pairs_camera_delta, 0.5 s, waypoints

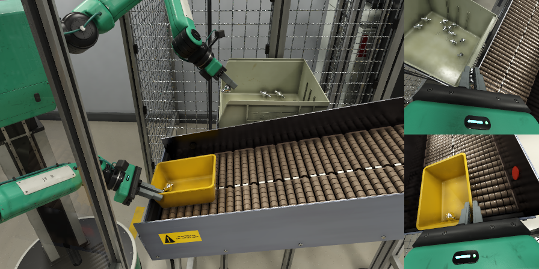R -132 182 896, 86 39 31, -4 67 -74, 7. L 102 -170 1004, 71 52 47, 23 46 -86, 11. Camera 1568, -2 -83 -56

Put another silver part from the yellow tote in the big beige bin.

R: position x=+0 y=+0 z=+0 rotation rx=-0.1 ry=+0.0 rz=+0.0 grip=-7 | L: position x=+77 y=-28 z=+82 rotation rx=+6.1 ry=+7.6 rz=-0.3 grip=-11
